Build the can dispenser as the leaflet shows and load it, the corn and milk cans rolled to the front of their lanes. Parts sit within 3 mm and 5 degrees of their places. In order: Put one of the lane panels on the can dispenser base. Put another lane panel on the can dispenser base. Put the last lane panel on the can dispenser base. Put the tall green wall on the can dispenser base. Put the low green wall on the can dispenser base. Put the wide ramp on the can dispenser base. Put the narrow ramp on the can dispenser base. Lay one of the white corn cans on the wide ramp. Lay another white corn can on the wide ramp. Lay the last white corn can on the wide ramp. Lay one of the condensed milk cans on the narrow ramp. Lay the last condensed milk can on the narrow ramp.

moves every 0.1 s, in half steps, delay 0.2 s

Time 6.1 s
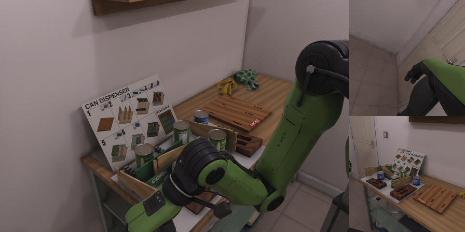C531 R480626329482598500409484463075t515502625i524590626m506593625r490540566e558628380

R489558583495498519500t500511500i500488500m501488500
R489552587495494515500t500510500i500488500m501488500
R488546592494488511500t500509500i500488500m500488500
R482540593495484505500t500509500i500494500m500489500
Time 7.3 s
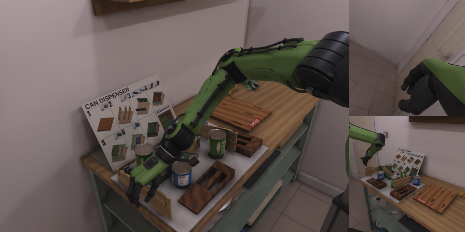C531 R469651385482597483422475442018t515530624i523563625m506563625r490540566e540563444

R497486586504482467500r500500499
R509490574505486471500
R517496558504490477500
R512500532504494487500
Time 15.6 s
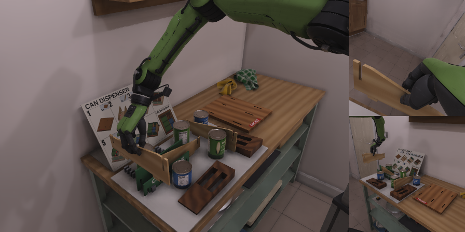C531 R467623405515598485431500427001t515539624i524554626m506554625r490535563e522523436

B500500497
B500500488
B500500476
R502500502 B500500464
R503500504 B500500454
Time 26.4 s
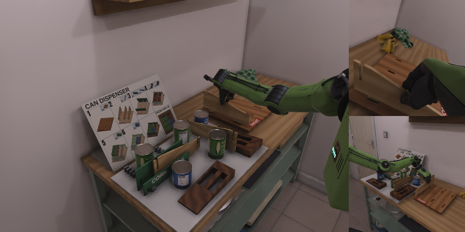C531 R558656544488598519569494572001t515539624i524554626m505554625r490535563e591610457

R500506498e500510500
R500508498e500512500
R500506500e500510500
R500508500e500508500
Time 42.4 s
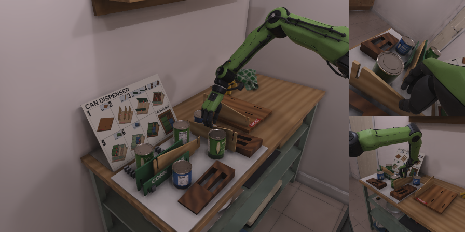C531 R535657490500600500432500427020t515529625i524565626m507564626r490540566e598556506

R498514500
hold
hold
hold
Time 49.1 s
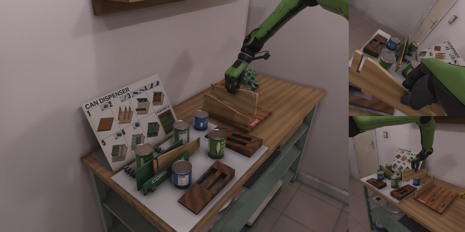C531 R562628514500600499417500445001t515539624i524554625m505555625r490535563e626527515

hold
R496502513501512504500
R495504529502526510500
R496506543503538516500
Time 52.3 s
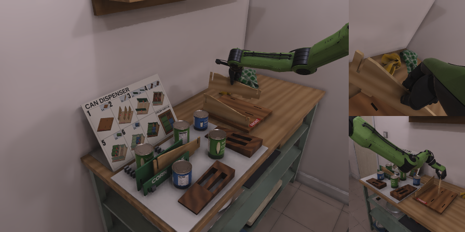C531 R573639568501599514547487587001t515539624i524554625m505555625r490535563e623588498

hold
R511498496494520499500
R523498492487540498500
R522498488487540496500
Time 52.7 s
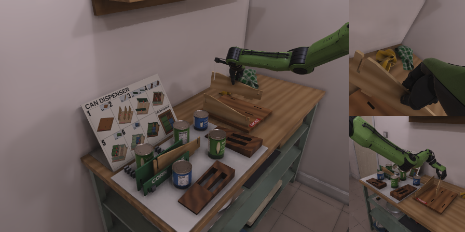C531 R575639568502599513549488586001t515539624i524554625m505555625r490535563e622588498

R516496489489530496500
R511496492494516499500
hold
R502498498500500500500
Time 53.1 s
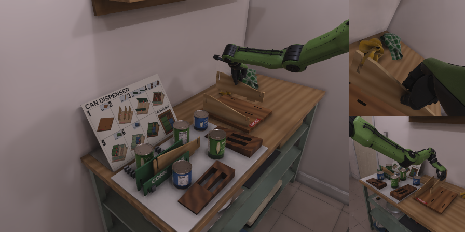C531 R579638566506600503570494571001t515539624i524554625m505555625r490535563e615585497

hold
R500496500
R499486504
R499476506
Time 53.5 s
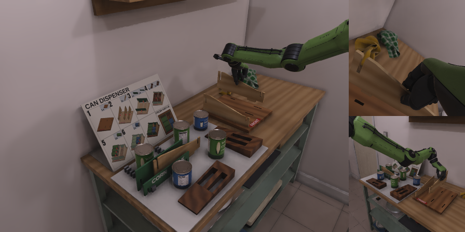C531 R579638566506600503571494571001t515539624i524554625m505555625r490535563e615585497

R499480504
hold
hold
hold
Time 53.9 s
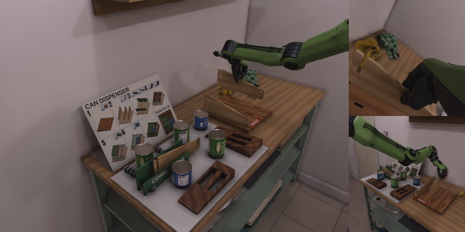C531 R579635567506600503570493571001t515539624i524554625m505555625r490535563e615584498

R500502500
R500514500e500516500
R500530498e500534500
R500546498e500544500
R500554500e500546498
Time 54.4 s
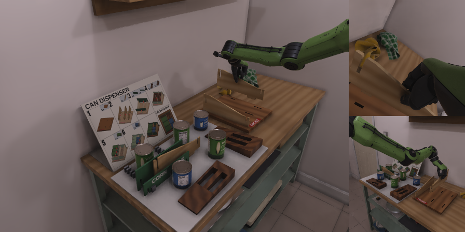C531 R579637567506600503570494571001t515539624i524554625m505555625r490535563e615587498

R500550500e500546498
R500542500e500544500
R500540500e500542500
R500540500e500542500
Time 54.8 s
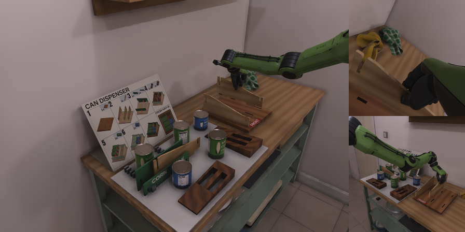C531 R579648567506600503570494571001t515539624i524554625m505555625r490535563e615597498

R500538498e500542500
R500526498e500536502
Re500520502
hold
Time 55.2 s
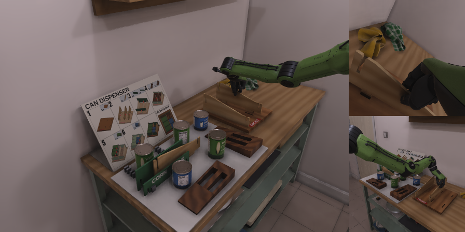C531 R579657567506600503570494571001t515539624i524554625m505555625r490535563e615605498

hold
hold
hold
R500500500
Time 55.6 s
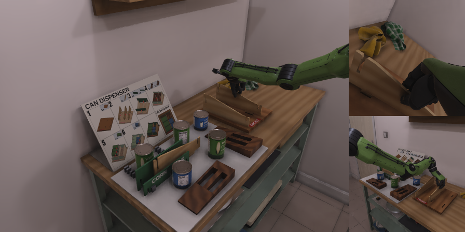C531 R579657567506600503570493571001t515539624i524554625m505555625r490535563e615606498

R500500500
R500502500e500506500
R500504498e500510502
R500506500e500510500
R500506500e500508500
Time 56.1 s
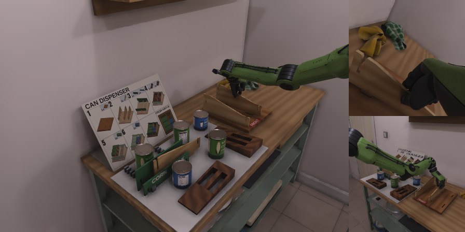C531 R579658567506600503570493571001t515539624i524554625m505555625r490535563e615606498

R500506500e500508500
R500506498e500510500
R500508500e500510500
R500510500e500510500
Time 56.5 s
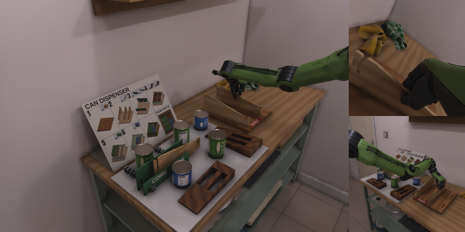C531 R579659567506600503570493571001t515539624i524554625m505555625r490535563e615608498

R500508500e500508500
R500506498e500508500
R502504498e500508502
hold
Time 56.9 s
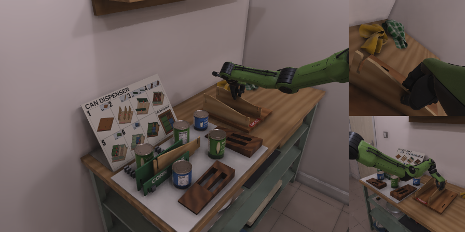C531 R579661567506600503570493571001t515539624i524554625m505555625r490535563e615610498

R500502500
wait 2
Rt502512496i499494498m500495498
Rt500502500i500499500m500499500
Rt500499500i500501500m500501500
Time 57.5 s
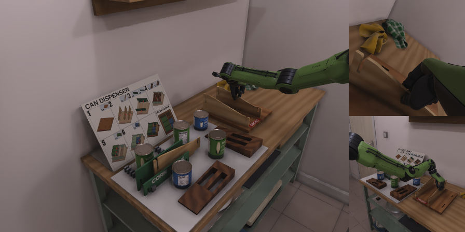C531 R579661567506600503570493571003t514538625i525555626m505555626r490535563e615610498

R500504500t500498500i500503500m500503500
Rt500497500i500504500m500504500
Rt500494500i500507500m500506500r500501501
Rt501495500i499505500r500503502
Rr500504502
Rm501501500r500503502
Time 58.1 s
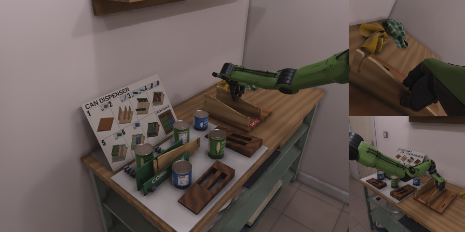C531 R579662567506600503570494571013t514533625i525560626m505561626r490535563e615611498

Rr500502501
Rr500501501
hold
hold
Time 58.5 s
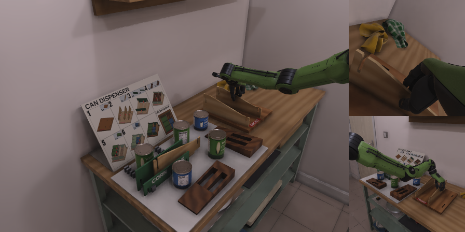C531 R579662567506600503570494571016t515531624i524562626m506562626r490539566e615611498

hold
R500496500
R500488500e500490500
R500474500e500474500
R502460500e500460500
R502448498e500454502
R502440498e500452502
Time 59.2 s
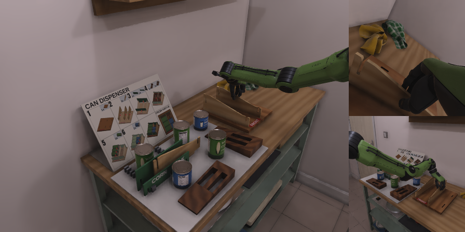C531 R579659567506600503570494571016t515531624i524562626m506562626r490540566e615608498

R500446500e500452502
R500452500e500454500
R500456498e500456500
R502454498e500456500
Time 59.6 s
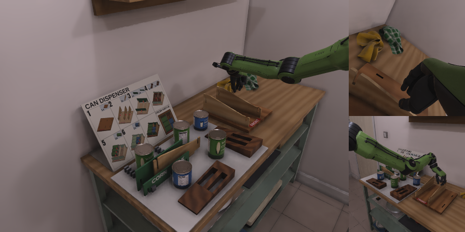C531 R579647567506600504570493571016t515531624i524562626m506562626r490540566e615598499

R502454500e500456500
R502456500e500456500
R500466500e500458498
R500480498e500474498
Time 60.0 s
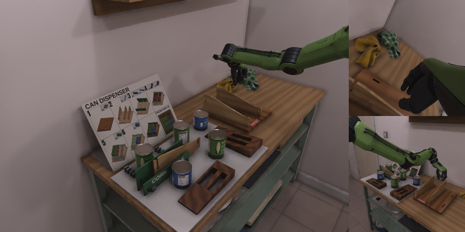C531 R579636567506600504570493571016t515531624i524562626m506562626r490540566e615585499

hold
hold
hold
hold
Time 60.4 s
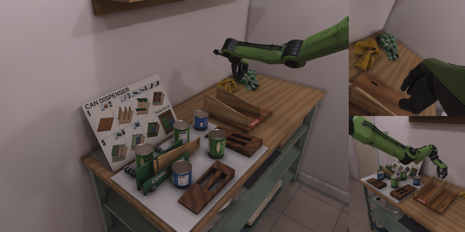C531 R579633567506600503570493571016t515531624i524562626m506562626r490540566e615582498

hold
R485506484498488498500t500498500i500502500m500502500
R468512469496474499500
R451518452496462499500
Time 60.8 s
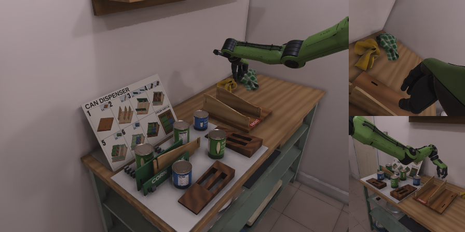C531 R579633566506600503570493571016t515531624i524562626m506563626r490540566e615582498

R441520444494454499500
R440520436494452501500
R439518434494452501500
R445518429494452501500
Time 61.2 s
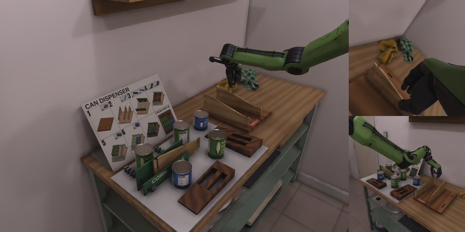C531 R566637554506600501542496591020t515529624i524564626m506564626r490540566e618589493

R448514424496450501500
R449514420496450503500
R449514418496452503500
R454514415497452505500
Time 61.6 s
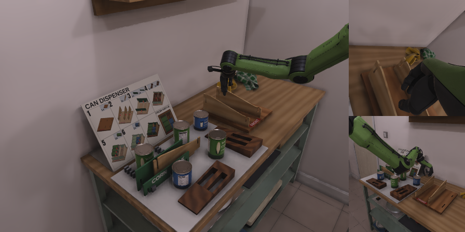C531 R556640541506600500511499599020t515529624i524564626m506564626r490540566e621594489

R457512410497452505500
R459508408499452504500
R461506409499452504500
R470504424499462504500
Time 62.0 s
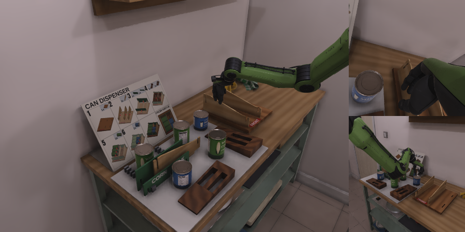C531 R545643520503600500470501596020t515529624i524564626m506564626r490540566e625603481

R480502443499474504500
R488502468498486502500
hold
hold
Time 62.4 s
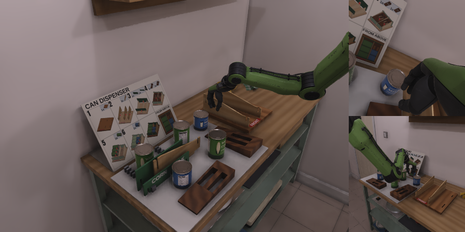C531 R540643508500600500451500587020t515529624i524564626m506564626r490540566e627606476

R498500500500500500500
hold
B500500501
B500500510
B500500526
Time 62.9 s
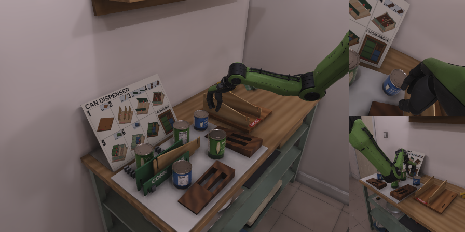C531 R540643508500600500451500587020t515529624i524564626m506564626r490540566e626607476

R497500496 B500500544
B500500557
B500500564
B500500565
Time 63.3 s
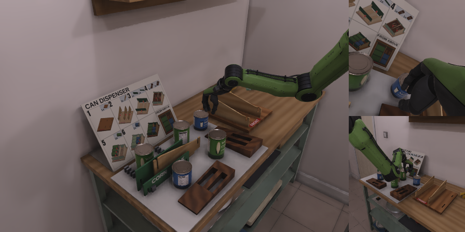C531 R529643497500600500443500582020t515529624i524564626m506564626r490540566e616607472

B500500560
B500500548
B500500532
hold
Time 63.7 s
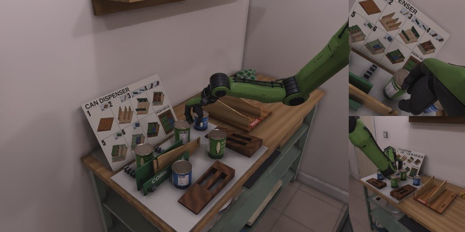C531 R513643475500600500430500572020t515529624i524564626m506564626r490540566e605607466

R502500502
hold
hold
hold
